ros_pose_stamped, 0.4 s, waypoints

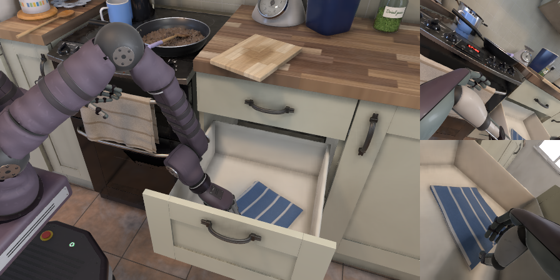R 327 -620 537, 0 0 -100, 9 -100 0, 30, tips 15 19 140, 21 64 141, 4 64 141, -13 65 136, -28 68 121. L 414 -236 823, 25 -91 -33, -96 -27 -1, 114, tips 15 24 137, 21 -109 141, 4 -109 140, -13 -110 136, -28 -111 118. Camera -300 -817 1391, 72 26 -64, 34 -94 0
right_pose: {position: {x: 0.3275, y: -0.6202, z: 0.5366}, orientation: {x: -0.999, y: -0.045, z: 0.000, w: 0.000}}
right_gripper: {position: 0.0302}
right_thumb: {thumb_x: 0.0150, thumb_y: 0.0191, thumb_z: 0.1396}
right_index: {index_x: 0.0211, index_y: 0.0643, index_z: 0.1406}
right_middle: {middle_x: 0.0044, middle_y: 0.0644, middle_z: 0.1406}
right_ring: {ring_x: -0.0126, ring_y: 0.0652, ring_z: 0.1356}
right_little: {little_x: -0.0280, little_y: 0.0675, little_z: 0.1208}
left_pose: {position: {x: 0.4143, y: -0.2358, z: 0.8225}, orientation: {x: 0.648, y: -0.498, z: 0.462, w: 0.346}}
left_gripper: {position: 0.1142}
left_thumb: {thumb_x: 0.0151, thumb_y: 0.0244, thumb_z: 0.1374}
left_index: {index_x: 0.0210, index_y: -0.1093, index_z: 0.1406}
left_middle: {middle_x: 0.0040, middle_y: -0.1094, middle_z: 0.1405}
left_ring: {ring_x: -0.0125, ring_y: -0.1100, ring_z: 0.1359}
left_little: {little_x: -0.0280, little_y: -0.1111, little_z: 0.1181}

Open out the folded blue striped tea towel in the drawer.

right_pose: {position: {x: 0.3367, y: -0.6176, z: 0.4904}, orientation: {x: -0.999, y: -0.045, z: 0.000, w: 0.001}}
right_gripper: {position: 0.0299}
right_thumb: {thumb_x: 0.0151, thumb_y: 0.0193, thumb_z: 0.1394}
right_index: {index_x: 0.0206, index_y: 0.0638, index_z: 0.1408}
right_middle: {middle_x: 0.0043, middle_y: 0.0637, middle_z: 0.1405}
right_ring: {ring_x: -0.0126, ring_y: 0.0653, ring_z: 0.1355}
left_pose: {position: {x: 0.4142, y: -0.2359, z: 0.8225}, orientation: {x: 0.647, y: -0.498, z: 0.462, w: 0.346}}
